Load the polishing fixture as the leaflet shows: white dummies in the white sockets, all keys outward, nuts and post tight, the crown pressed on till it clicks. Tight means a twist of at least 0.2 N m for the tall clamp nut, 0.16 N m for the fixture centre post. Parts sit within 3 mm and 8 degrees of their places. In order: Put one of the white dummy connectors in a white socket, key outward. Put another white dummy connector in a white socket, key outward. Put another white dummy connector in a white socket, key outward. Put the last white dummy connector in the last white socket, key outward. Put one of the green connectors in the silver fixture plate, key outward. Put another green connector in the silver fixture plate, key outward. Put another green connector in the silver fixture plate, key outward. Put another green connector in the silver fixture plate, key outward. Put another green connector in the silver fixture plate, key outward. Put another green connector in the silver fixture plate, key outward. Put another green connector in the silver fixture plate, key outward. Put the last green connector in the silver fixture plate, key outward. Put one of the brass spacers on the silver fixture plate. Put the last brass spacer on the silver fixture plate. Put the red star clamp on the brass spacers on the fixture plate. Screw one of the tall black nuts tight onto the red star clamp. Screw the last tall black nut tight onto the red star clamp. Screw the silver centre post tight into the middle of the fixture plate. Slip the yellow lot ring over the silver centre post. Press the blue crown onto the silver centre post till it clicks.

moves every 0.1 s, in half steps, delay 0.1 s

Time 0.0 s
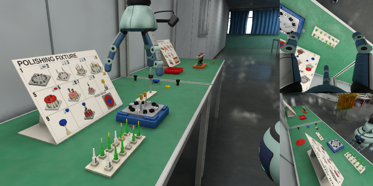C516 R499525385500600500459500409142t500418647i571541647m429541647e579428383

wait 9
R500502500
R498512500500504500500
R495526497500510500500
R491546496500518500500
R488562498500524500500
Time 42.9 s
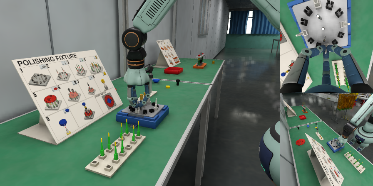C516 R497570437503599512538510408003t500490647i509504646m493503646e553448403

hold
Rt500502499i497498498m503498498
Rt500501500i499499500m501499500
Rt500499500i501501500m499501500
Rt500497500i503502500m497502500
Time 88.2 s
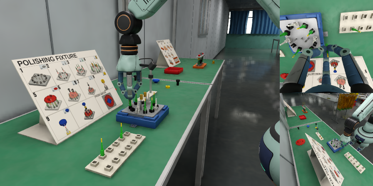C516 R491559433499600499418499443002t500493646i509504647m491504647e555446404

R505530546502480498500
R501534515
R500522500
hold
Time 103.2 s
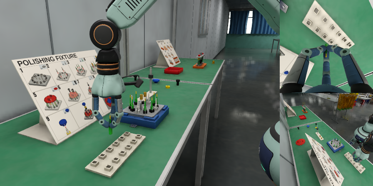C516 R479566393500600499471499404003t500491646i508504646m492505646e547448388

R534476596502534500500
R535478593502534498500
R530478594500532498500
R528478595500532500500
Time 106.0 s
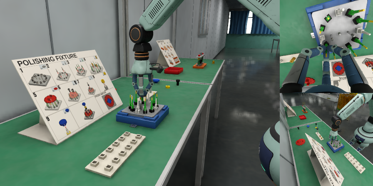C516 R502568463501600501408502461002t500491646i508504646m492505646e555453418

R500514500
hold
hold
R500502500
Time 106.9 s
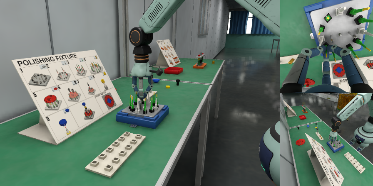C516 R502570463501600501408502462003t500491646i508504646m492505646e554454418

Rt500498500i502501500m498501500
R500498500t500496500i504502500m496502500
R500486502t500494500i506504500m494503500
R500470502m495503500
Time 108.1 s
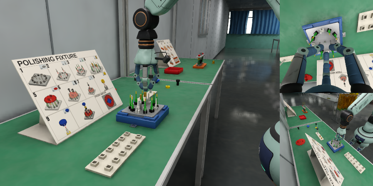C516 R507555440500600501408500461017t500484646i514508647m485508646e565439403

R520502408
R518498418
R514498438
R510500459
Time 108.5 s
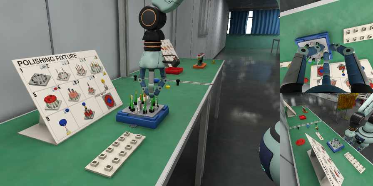C516 R511555422500600501408500461017t500484646i514508647m485508646e569434395

R506500481
hold
R500500500498502502500
hold
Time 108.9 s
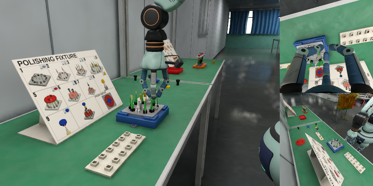C516 R512555420500600500408500462017t500484646i514508647m485508646e570433394

R500500500500500500500
hold
hold
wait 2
R500498500e504506499
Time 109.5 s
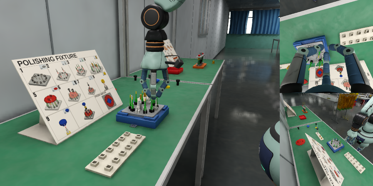C516 R512555420500600500408500462017t500484646i514508647m485508646e570433394

Re509512496
R500498500e513516494
Re515518495
Re516520493
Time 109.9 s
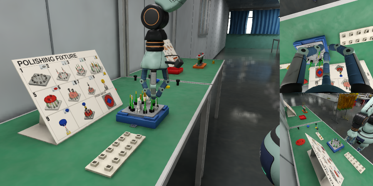C516 R512555420500600500408500462017t500484646i514508647m485508646e573436393

Re518524493
Re518526491
Re520528492
Re520530492
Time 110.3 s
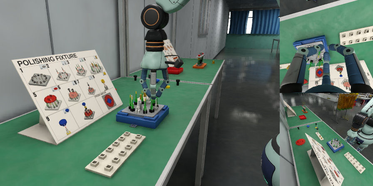C516 R512555420499600500408500462017t500484646i514508647m485508646e577442391

Re520532492
Re518532491
Re518532493
Re516532493
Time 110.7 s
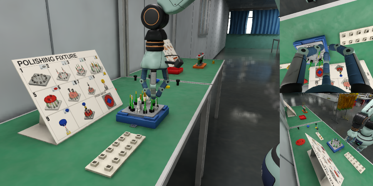C516 R512555420499600500408500462017t500484646i514508647m485508646e581449390

Re516532493
R500500500e516534493
Re513534494
Re513532494
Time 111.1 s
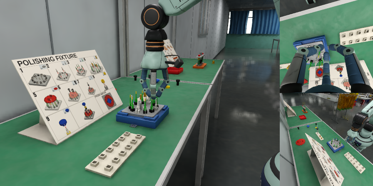C516 R512555420499600500408500462017t500484646i514508647m485508646e584456388

Re509530496
Re507526497
R500502500e505522497
Re504518499
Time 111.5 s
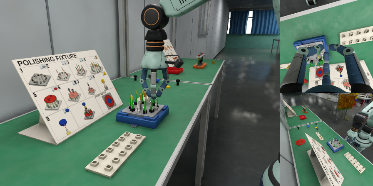C516 R512555420499600500408500462017t500484646i514508647m485508646e587462387

hold
Re500508500
hold
hold
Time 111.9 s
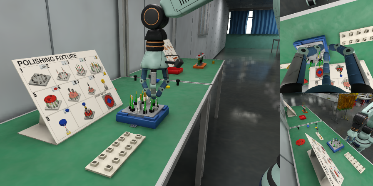C516 R512555420500600500408500462017t500484646i514508647m485508646e587464387

hold
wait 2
R500502500 B501498500
B503495500
B506491500
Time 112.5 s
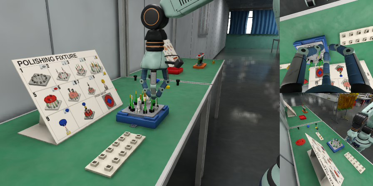C516 R512555420500600500408500462017t500484646i514508647m485508646e587463388

B508488500
B510484500
B512481500
B514479501
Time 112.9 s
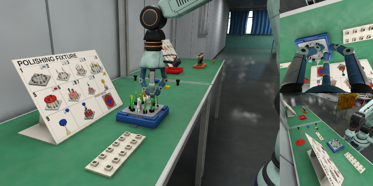C516 R511555427500600500408500462017t500484646i514508647m485508646e586463396

B516476501
B517473500
B519471500
B520469500
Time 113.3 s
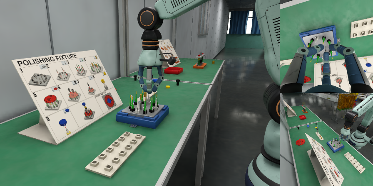C516 R509555440500600500408500462017t500484646i514508647m485508646e584463409

B522467501
B523465501
B524463500
B524463500
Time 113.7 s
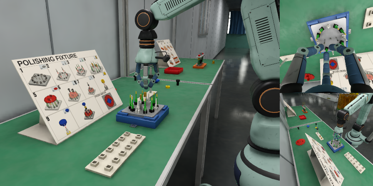C516 R506555458500600500408500461017t500484646i514508647m485508646e581463428

B524462501
B525462501
B525462500
B525461500
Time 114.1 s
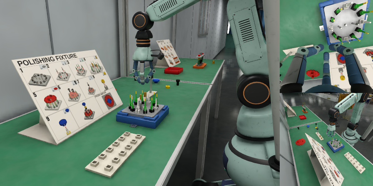C516 R503555477500600500408500461017t500484646i514508647m485508646e578463447

B525462500
B524463501
B523464501
B522465500
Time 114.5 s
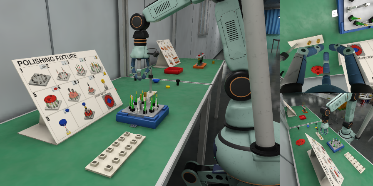C516 R500555497500600500408500461017t500484646i514508647m485508646e575463467

B522467500
B520469501
B519471501
B517473500
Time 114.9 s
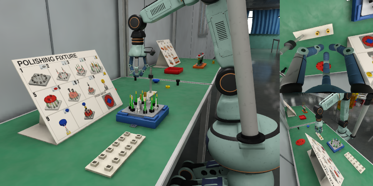C516 R497555514500600500408500461017t500484646i514508647m485508646e572463483

B515476500
B514479500
B512482500
B510485500
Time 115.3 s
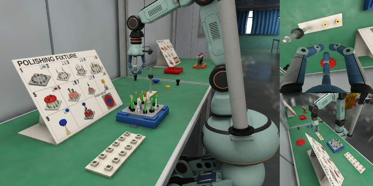C516 R495555526500600500408500461017t500484646i514508647m485508646e570463494

B507488500
B505492500
B503496500
hold
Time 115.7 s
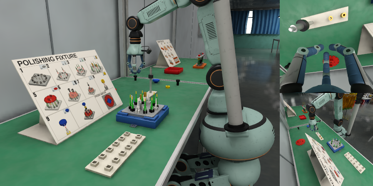C516 R494555531500600500408500461017t500484646i514508647m485508646e570463499

hold
hold
hold
R502508488502498500500t500497500i502501500m498501500
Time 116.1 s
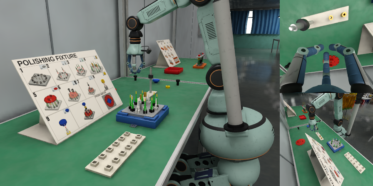C516 R494555531500600500408500461017t500484646i514508647m485508646e569463499

R508518471502496498500t500493500i506503500m495503500
R512528451505494497500m495503500
R515538436509494498500t500496500
R520546422509492496500
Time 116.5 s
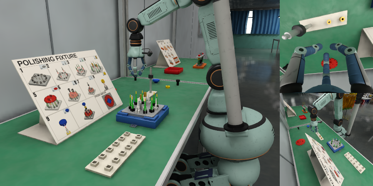C516 R496560523501600504409502458028t500477646i519511647m481511646e572463497

R522548419509490496500
R518552428507492495500
R516554442505494497500
R507548467502496498500
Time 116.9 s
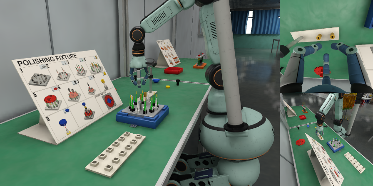C516 R501571507504599511412508453030t500477646i520511647m480511646e571463496

R503536486
R501518496
hold
hold
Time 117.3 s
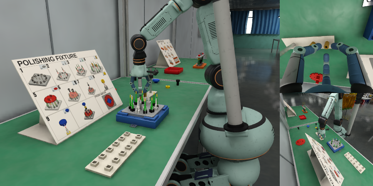C516 R501577504504599511413509452030t500477646i520511647m480511646e568464496

hold
hold
R504502503
R507504504
R505508503
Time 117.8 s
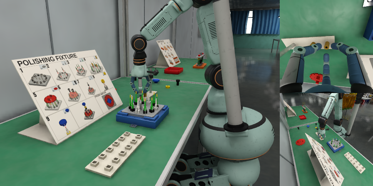C516 R502578504504599511413509452030t500477646i520511647m480511646e569463496

R502512502
R502512500
R502510500
R502508500
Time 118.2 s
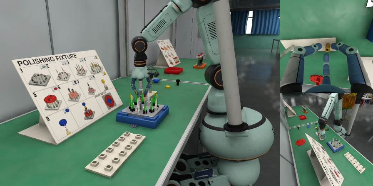C516 R502580505504599511413509452030t500477646i520511647m480511646e567464496

hold
hold
Rt500504500i495498500m504498500
hold
Rt500504500i495497500m504498500
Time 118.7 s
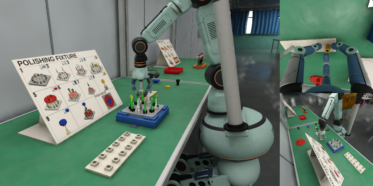C516 R503581505504599511413509452027t500479646i518511647m482510646e567464496

Rt500504500i495497500m504498500
Rt500504500i495497500m504498500
Rt500504500i495497500m504498500
Rt500504500i499499499m504497500
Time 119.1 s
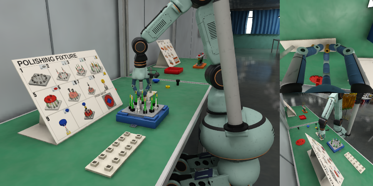C516 R503581505504599511413509452016t500484646i513508647m486508647e567464496

Rt500504500m500500499
R500502500t500504500i500500499m500500499
hold
Rt500502499i494497498m506497498
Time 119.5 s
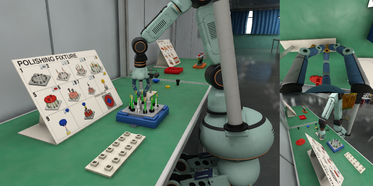C516 R502581505504599511413509452014t500488647i514508647m486508646e567464496

Rm507496498
hold
Rm505498498
Rt500503498
